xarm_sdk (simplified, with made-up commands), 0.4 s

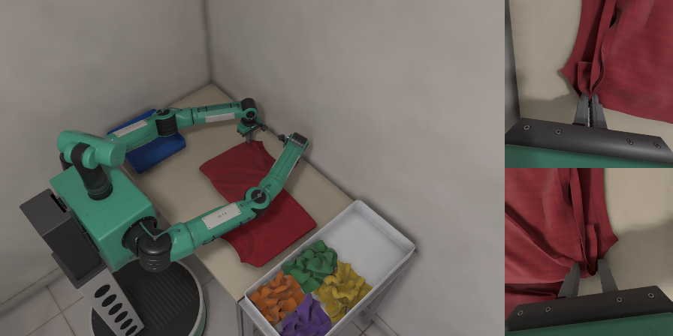R 779 -166 20, -20 18 -96, 98 -3 -20, 31. L 795 68 40, 0 0 -100, -100 7 0, 4. Base. Camera -125 -912 1543, 43 44 -79, 72 -69 0
right.set_servo_cartesian([778.8, -166.3, 20.3, -168.0, -9.8, 86.2])
right.set_gripper_position(236)
left.set_servo_cartesian([795.3, 68.4, 40.4, -179.8, -0.1, -94.0])
left.set_gripper_position(30)
base.move(0.0, 0.0, 0.0)

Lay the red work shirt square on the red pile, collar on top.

right.set_servo_cartesian([772.6, -166.3, 20.3, -168.0, -9.8, 86.1])
right.set_gripper_position(145)
left.set_servo_cartesian([795.4, 68.5, 40.2, -179.8, -0.1, -94.0])
left.set_gripper_position(17)
base.move(0.0, -0.1, 0.0)
